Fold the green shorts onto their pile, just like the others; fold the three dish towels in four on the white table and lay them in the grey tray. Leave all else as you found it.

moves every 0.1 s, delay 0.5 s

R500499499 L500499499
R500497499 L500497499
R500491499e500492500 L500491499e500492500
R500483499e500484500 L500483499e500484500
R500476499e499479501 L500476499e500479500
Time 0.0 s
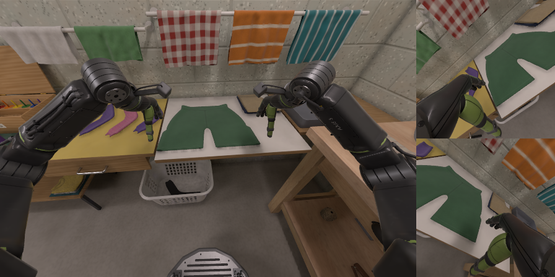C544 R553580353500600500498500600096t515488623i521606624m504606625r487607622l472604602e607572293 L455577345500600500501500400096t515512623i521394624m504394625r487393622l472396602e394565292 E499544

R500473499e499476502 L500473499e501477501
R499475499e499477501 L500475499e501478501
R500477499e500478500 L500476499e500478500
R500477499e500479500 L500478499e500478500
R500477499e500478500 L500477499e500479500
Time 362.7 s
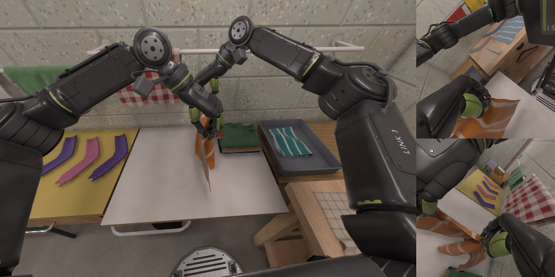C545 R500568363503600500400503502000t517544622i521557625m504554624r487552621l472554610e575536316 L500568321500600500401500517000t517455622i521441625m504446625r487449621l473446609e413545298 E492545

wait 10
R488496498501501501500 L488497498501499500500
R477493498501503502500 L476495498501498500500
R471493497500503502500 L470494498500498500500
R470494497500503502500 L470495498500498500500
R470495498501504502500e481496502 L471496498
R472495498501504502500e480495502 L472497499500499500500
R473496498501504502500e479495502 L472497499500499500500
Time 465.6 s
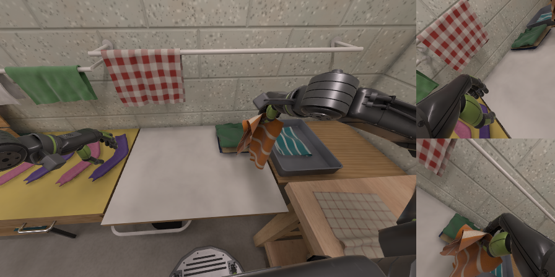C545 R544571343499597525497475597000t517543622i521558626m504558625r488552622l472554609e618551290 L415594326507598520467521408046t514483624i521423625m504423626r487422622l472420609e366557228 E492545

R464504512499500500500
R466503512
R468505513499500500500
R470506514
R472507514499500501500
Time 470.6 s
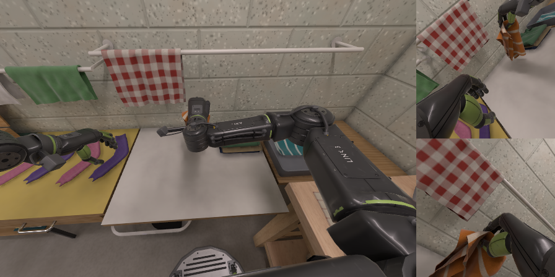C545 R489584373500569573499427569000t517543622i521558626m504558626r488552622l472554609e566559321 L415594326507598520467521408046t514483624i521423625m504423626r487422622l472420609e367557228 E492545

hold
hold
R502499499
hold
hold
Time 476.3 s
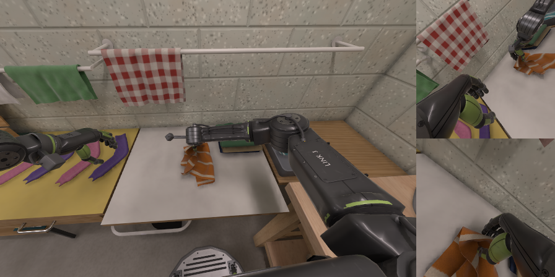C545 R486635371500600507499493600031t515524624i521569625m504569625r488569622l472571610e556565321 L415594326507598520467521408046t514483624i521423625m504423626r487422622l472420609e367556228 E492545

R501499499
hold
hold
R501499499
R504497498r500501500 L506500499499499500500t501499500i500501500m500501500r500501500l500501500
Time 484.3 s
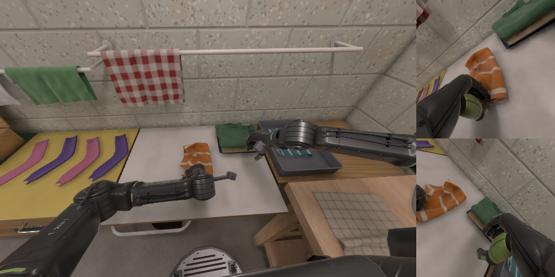C545 R547612341498600503466496594037t515521624i521573625m504573625r488573622l472575609e623551281 L493644326498600506527506404000t517455619i521442623m504438623r488439621l472437609e424601288 E492545

L498501501500500501500t501492497i500506499m500502500r500501500
L498502501r500501500
Lt501491496i500506498m500502499r500502500l500501500
Lt501490496i500506498m500503499l500502500
L499501500
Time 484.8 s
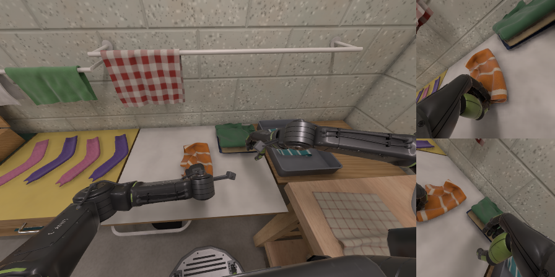C545 R547612341498600503466496594037t515521624i521573625m504573625r488573622l472575609e623551281 L493644328498600507527507404000t516456621i521443623m504440624r488442621l473440609e424600288 E492545

hold
Lt501489496r500501500
hold
Li499507498
hold
L498499498l500501500
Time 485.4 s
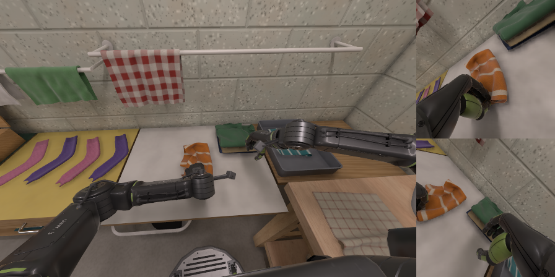C545 R547612341498600503466496594037t515521624i521573625m504573625r488573622l472575609e623551281 L492644328498600507527508404000t516456621i521444624m504442624r488444621l472443610e424600288 E492545

L497494497500501500500m500503499r500501500
L496489496t501489496
L497484495499501500500t501492497i500506498
L497482495499502500500
L497482495499502500500i500508497m501503499r500501500l500501500
L497484495499502499500i499508497
L497485496
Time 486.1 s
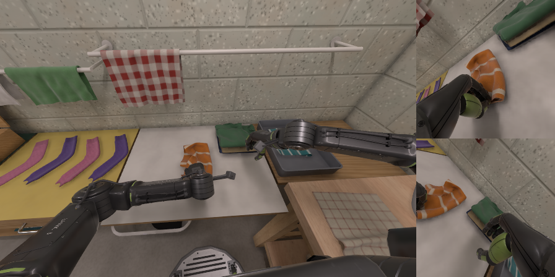C545 R547612341498600503466496594037t515521624i521573625m504573625r488573622l472575609e623551281 L492643327498600507526508404000t516452620i521446624m504443624r488446621l472444609e423600288 E492545

L497489497499501500500
hold
hold
hold
hold
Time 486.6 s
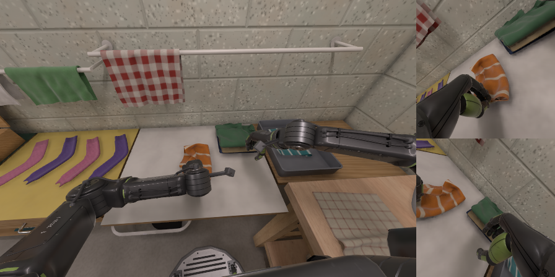C545 R547612341498600503466496594037t515521624i521573625m504573625r488573622l472575609e623551281 L491634325499600506523506403000t516452621i521445625m504443624r488447621l472445609e421597289 E492545

hold
L497490501501501500500
L495480504501502500500e495487507
L493473506501503500500t501492496
L492471507501503500500
L491468507501504500500
L490467507502504500500
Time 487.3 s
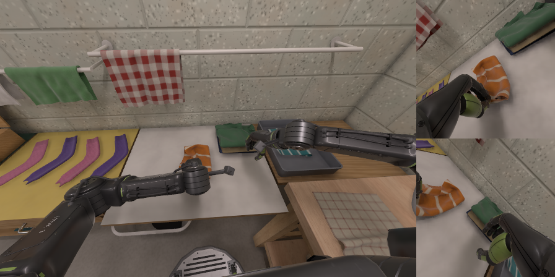C545 R547612341498600503466496594037t515521624i521573625m504573625r488573622l472575609e623551281 L490632325499600505523505403000t516452621i521444625m504443624r488447621l472445609e421597289 E492545

L489465506502504500500
L489464506502504500500e490479505
L489462505502504500500e489477505
L488462504503504500500e486472504
L487462503503504500500e482463503
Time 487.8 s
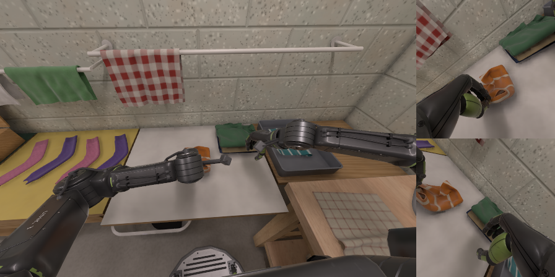C545 R547612341498600503466496594037t515521624i521573625m504573625r488573622l472575609e623551281 L487619328499600507517507402000t516452620i521444625m504443624r488447621l472445609e417589292 E492545

L486461503503504500500e481457501
L485461503503504500500e481465497
L485461502503504500500
L485462502503505500500
L485464502503504500500
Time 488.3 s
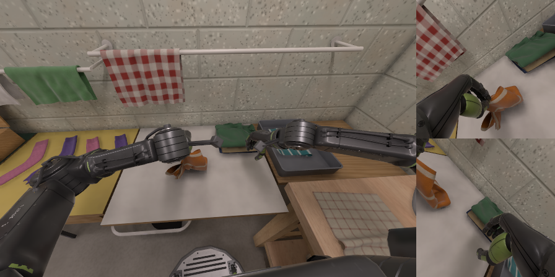C545 R547612341498600503466496594037t515521624i521573625m504573625r488573622l472575609e623551281 L481600332499599511510511401000t516452620i521444625m504443624r488447621l472445609e411577294 E492545

L485465501503504500500
L486466500503504500500
L486469500503503500500
L487471500503503500500
L488474499503503500500
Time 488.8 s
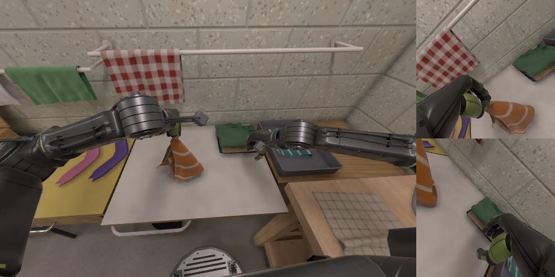C545 R547612341498600503466496594037t515521624i521573625m504573625r488573622l472575609e623551281 L475582334500599516503516401000t516452620i521444625m504443624r488447621l472445609e402561293 E492545

L489477498502502500500
L493486498501501500500
hold
hold
hold
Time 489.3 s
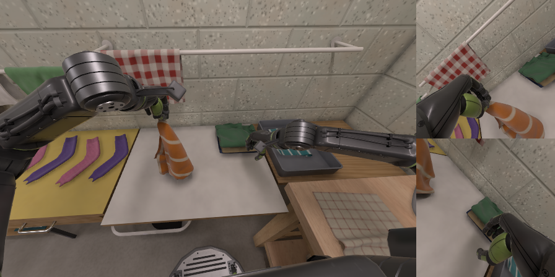C545 R547612341498600503466496594037t515521624i521573625m504573625r488573622l472575609e623551281 L467563336501598522495522403000t516452620i521445625m504443624r488447621l472445609e396554289 E492545

hold
hold
hold
hold
hold
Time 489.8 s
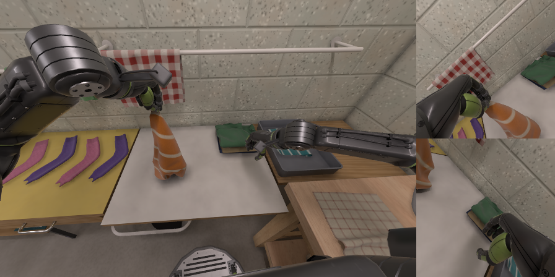C545 R547612341498600503466496594037t515521624i521573625m504573625r488573622l472575609e623551281 L465557336502597524493524403000t516452620i521445625m504443624r488447621l472445609e395551288 E492545

hold
hold
hold
hold
hold
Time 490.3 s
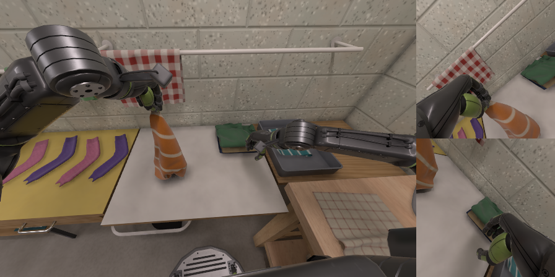C545 R547612341498600503466496594037t515521624i521573625m504573625r488573622l472575609e623551281 L465557336502597524493524403000t515452620i521445625m504443624r488447621l472445609e395551288 E492545

hold
hold
hold
hold
hold
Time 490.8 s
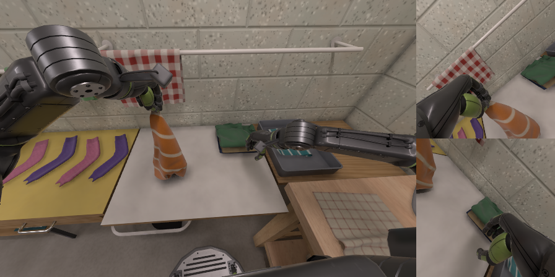C545 R547612341498600503466496594037t515521624i521573625m504573625r488573622l472575609e623551281 L465557336502597524493524403000t515452620i521445625m504443624r488447621l472445609e395551288 E492545

hold
hold
hold
hold
hold
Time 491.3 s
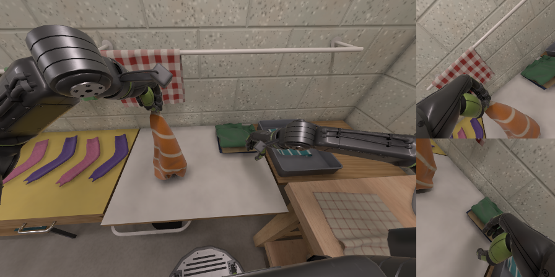C545 R547612341498600503466496594037t515521624i521573625m504573625r488573622l472575609e623551281 L465557336502597524493524403000t515452620i521445625m504443624r488447621l472445609e395551288 E492545

hold
hold
hold
hold
L502492500502504500500
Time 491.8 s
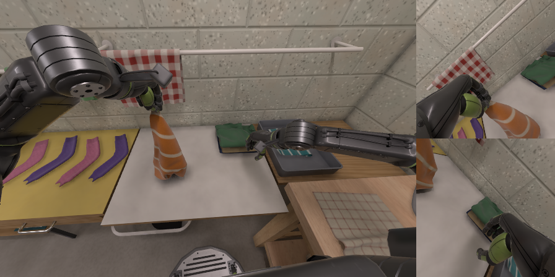C545 R547612341498600503466496594037t515521624i521573625m504573625r488573622l472575609e623551281 L465557336502597524493524403000t515452620i521445625m504443624r488447621l472445609e395551288 E492545

L505484500503508499500e499493498
L507479500503510499500
L507477500503511499500
L508475500503512499500
L508476501503512499500
L509475501504513499500
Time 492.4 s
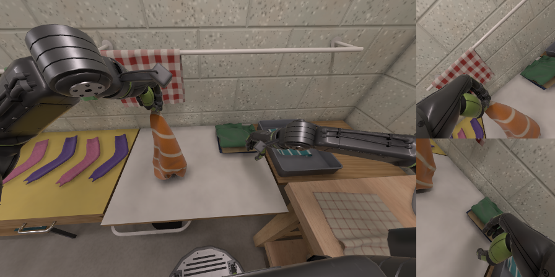C545 R547612341498600503466496594037t515521624i521573625m504573625r488573622l472575609e623551281 L465556336502597525491525404000t515452620i521445625m504443624r488447621l472445609e395551288 E492545

L510475501504514499500
L510474501504515498500
L510474501503515498500
L511476501503515498500
L511477501503516498500
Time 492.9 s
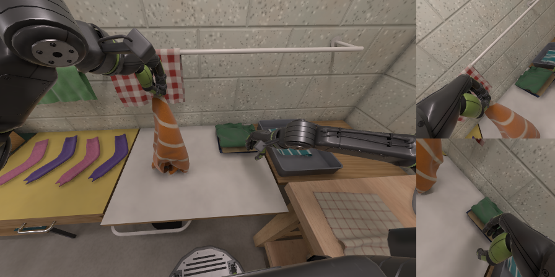C545 R547611341498600503466496594037t515521624i521573625m504573625r488573622l472575609e623551281 L469545337509595528474530408000t515452620i521445625m504443624r488447621l472445609e395547288 E492545

L510478501503515498500
L511478501503515498500
L511479502503515497500
L510481502502515497500
L509482501502514498500
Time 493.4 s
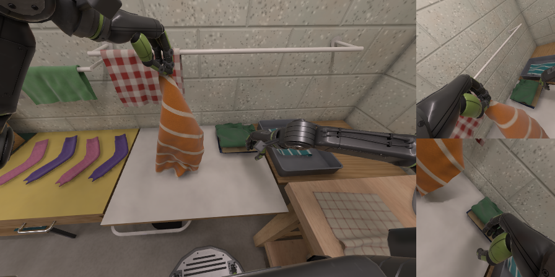C545 R547611341498600503466496594037t515521624i521573625m504573625r488573622l472575609e623551281 L476532338519593531452536420000t515452620i521445625m504443624r488447621l472445609e398544290 E492545

L509483501502513498500
L509485501501512498500
L508487501501511498500
L507488500501510498500
L506489500501509498500
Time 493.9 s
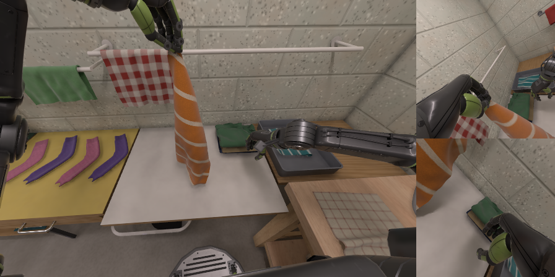C545 R547611341498600503466496594037t515521624i521573625m504573625r488573622l472575609e623551281 L482520340531591528433542439000t515452620i521445625m504443624r488447621l472445609e404543294 E492545

L503493499501506498500t502492497
hold
Lm500504499
hold
hold
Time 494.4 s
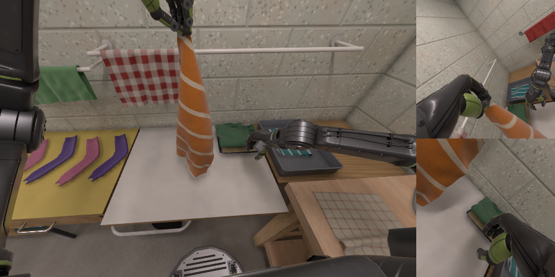C545 R547611341498600503466496594037t515521624i521573625m504573625r488573622l472575609e623551281 L488512341540589522422546457000t515452620i521445625m504443624r488447621l472445609e411540297 E492545

hold
L499500499t502491496l500501500
L498500499
L498499498500500501500i500509497
hold
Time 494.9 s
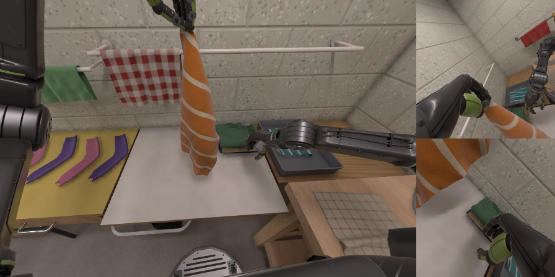C545 R547611341498600503466496594037t515521624i521573625m504573625r488573622l472575609e623551281 L489510341543588520420548463000t515452621i521444625m504443624r488447621l472445609e413540298 E492545

L499499498500500500500r500501500
L499499499
hold
hold
hold
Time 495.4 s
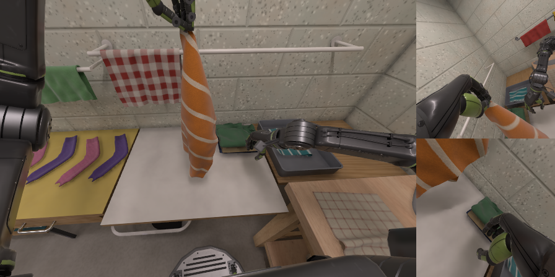C545 R547611341498600503466496594037t515521624i521573625m504573625r488573622l472575609e623551281 L489511341543588520420547463000t515452621i521445625m504443624r488447621l472446609e413540298 E492545

hold
hold
hold
hold
hold
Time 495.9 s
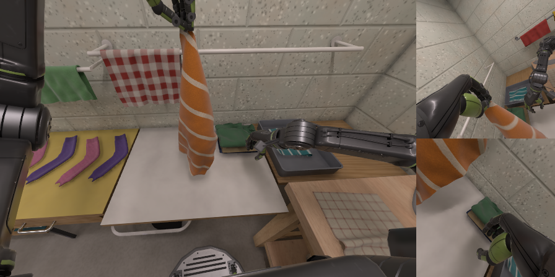C545 R547611341498600503466496594037t515521624i521573625m504573625r488573622l472575609e623551281 L489510341543588520420547462000t515452621i522445625m504443624r488448621l472446609e413540298 E492545

hold
hold
hold
hold
hold
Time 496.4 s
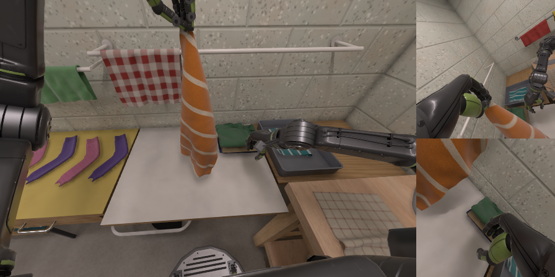C545 R547611341498600503466496594037t515521624i521573625m504573625r488573622l472575609e623551281 L489510341543588520420547462000t515452621i522445625m504443624r488448621l472446609e413540298 E492545

hold
hold
hold
hold
hold
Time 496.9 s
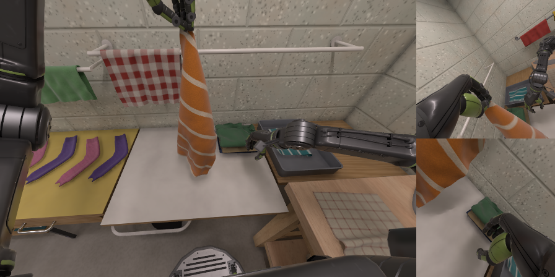C545 R547611341498600503466496594037t515521624i521573625m504573625r488573622l472575609e623551281 L489510341543588520420547462000t515452621i522445625m504443624r488448621l472446609e413540298 E492545

hold
hold
hold
hold
hold
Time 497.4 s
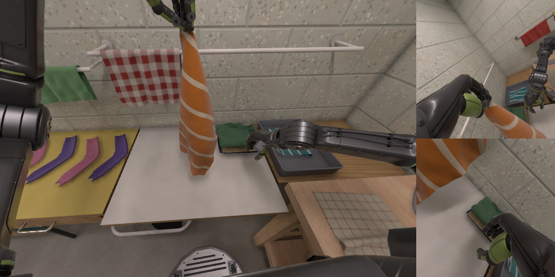C545 R547611341498600503466496594037t515521624i521573625m504573625r488573622l472575609e623551281 L489510341543588520420547462000t515452621i522445625m504443624r488448621l472446609e413540298 E492545

hold
hold
hold
hold
hold
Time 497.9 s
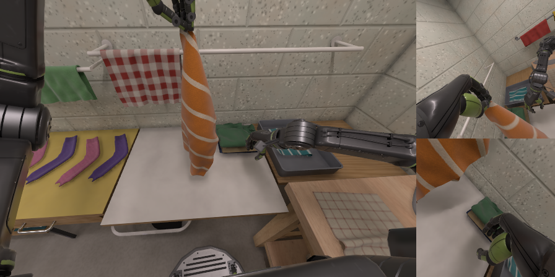C545 R547611341498600503466496594037t515521624i521573625m504573625r488573622l472575609e623551281 L489510341543588520420547462000t515452621i522445625m504443624r488448621l472446609e413540298 E492545

hold
hold
hold
hold
hold
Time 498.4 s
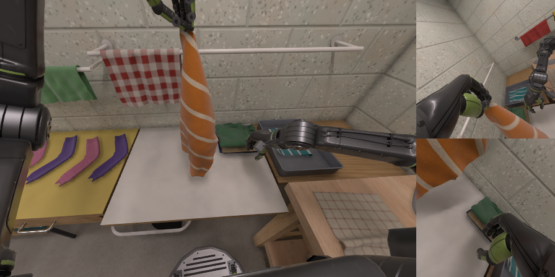C545 R547611341498600503466496594037t515521624i521573625m504573625r488573622l472575609e623551281 L489510341543588520420547462000t515452621i522445625m504443624r488448621l472446609e413540298 E492545

hold
hold
hold
hold
hold
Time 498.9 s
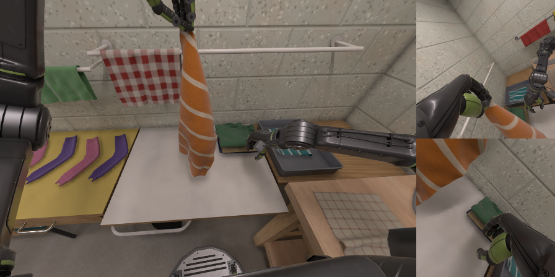C545 R547611341498600503466496594037t515521624i521573625m504573625r488573622l472575609e623551281 L489510341543588520420547462000t515452621i522445625m504443624r488448621l472446609e413540298 E492545

hold
hold
R501495500503496501500r500501500
R503491502507492502500
R504489502509490503500
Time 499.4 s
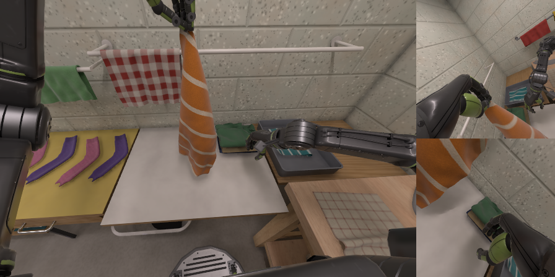C545 R547611341498600503466496594037t515521624i521573625m504573625r488573622l472575609e623551281 L489510341543588520420547462000t515452621i522445625m504443624r488448621l472446609e413540298 E492545

R503488502509489504500
R503488503510488506500
R503487504510488506500t501499500i500501500m500501500l500501500
R503487504510487507500
R502486504510487508500t500499500
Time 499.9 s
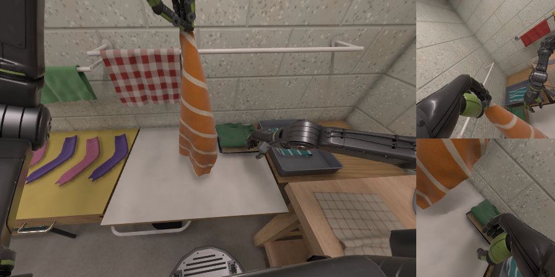C545 R548610342496600508461491592037t514521624i521573625m504573625r487574622l472575609e625551278 L489510341543588520420547462000t515452621i522445625m504443624r488448621l472446609e413540298 E492545

R502487504509488508500
R502488504509488507500
R502489505508489506500t500499500r500501500l500501500
R501490505507491506500
R500491504505492506500
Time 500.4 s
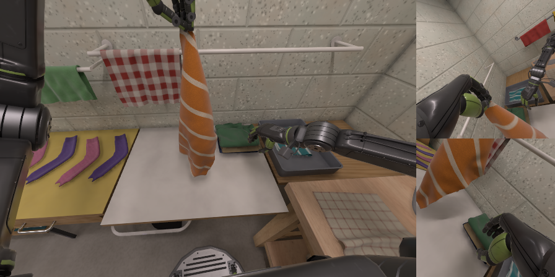C545 R549604345483596523443472577039t515520624i521574625m504574625r487574622l472576609e629553267 L489510341543588520420547463000t515452621i522445625m504443624r488448621l472446609e413540298 E492545

R500491503505491505500t500499500i500501500m500501500
R499490503505490506500
R498489504506489508500t500499500r500501499l500501500
R497490504506490508500m500501500e497507508 Le501500501
R497491504505491507500r500501500e497512507 Le501499501
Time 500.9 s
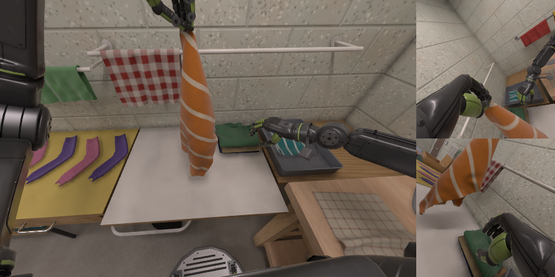C545 R550598348465588531434453559040t515520624i521574625m504574625r487575622l472577609e630554263 L489510341543588520420547462000t515452621i522445625m504443624r488448621l472446609e413540298 E492545

R497493503503492506500e496515507
R498493503503493506500t500499500i500501500r500501500l500501500e496518506
R497492503503492507500e495524507
R496491505504490509500t500498500i500502500m500501500r500501500e492527512
R496490506504489510500t500499500i500501500e489527516
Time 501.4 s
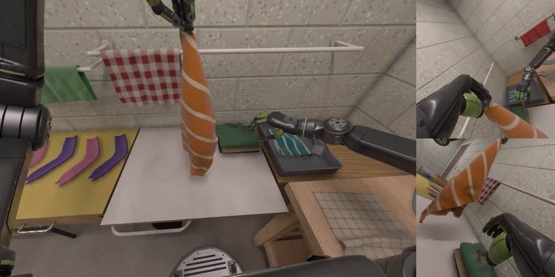C545 R549593350451581532432441544041t515519624i521575625m504575625r487575622l473578610e630556265 L489510341543588520420547462000t515452621i522445625m504443624r488448621l472446609e413540298 E492545

R495489506504489510500t500499500i500501500m500501500r500501500l500501500e487526518
R495491505503489509500m500501500e485525519
R494492505502490508500e484524518
R496494503502493506500e487518513
R497497500
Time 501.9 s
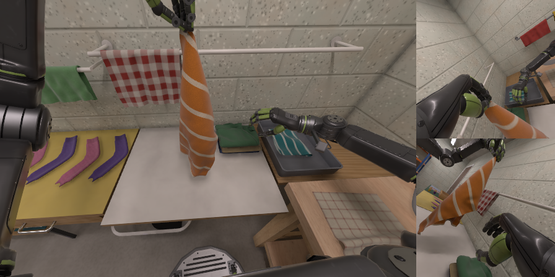C545 R547589353435571528435429527044t515518624i521576625m504576625r487577621l473579610e627566269 L489511341543588520420547462000t515452621i522445625m504443624r488448621l472446609e413540298 E492545

hold
hold
hold
hold
hold
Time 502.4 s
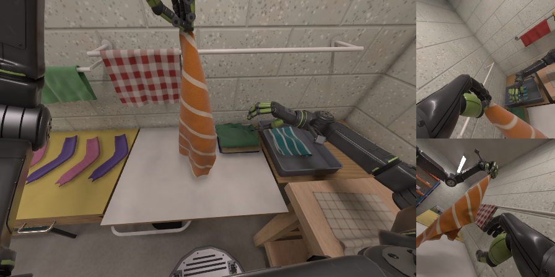C545 R545585356420558518443418512045t515517624i521577625m504577625r487578621l473580610e620579277 L489511341543588520420547462000t515452621i522445625m504443624r488448621l472446609e413540298 E492545

hold
hold
hold
hold
R499499499
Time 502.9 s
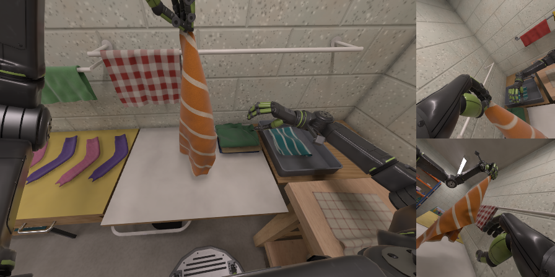C545 R545585356420557517444418511045t515517624i521577625m504577625r487578621l473580610e620579278 L489511341543588520420547462000t515452621i522445625m504443624r488448621l472446609e413540298 E492545

hold
hold
hold
hold
hold
